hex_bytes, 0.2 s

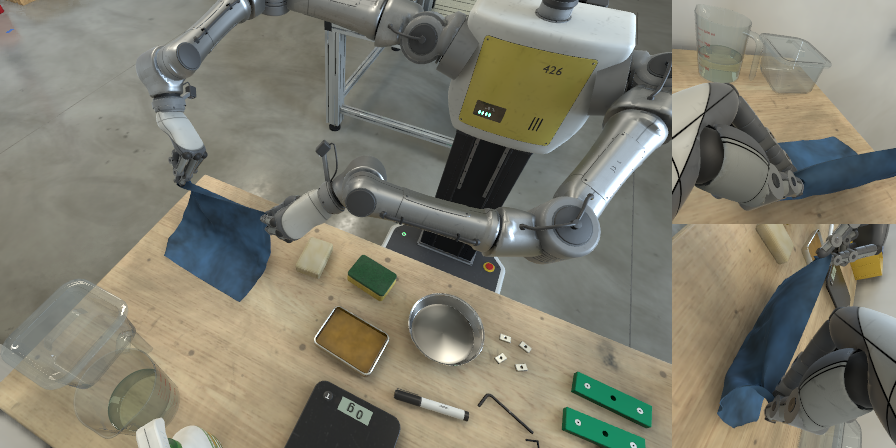R -346 622 586, -40 85 -35, 78 12 -62, 0, tips 17 43 135, 18 54 135, 7 48 68, -11 47 60. L -138 624 481, -61 65 45, 56 -4 82, 0, tips 17 -44 135, 18 -57 136, 7 -49 67, -11 -47 60. Camera 759, 1 80 60, 100 -1 0

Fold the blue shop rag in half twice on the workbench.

9487DF7C683D84E7F8FF98008008008008008008008008008008008007BE91E8607807CE7A6FFF800800800800800800800800800800800800
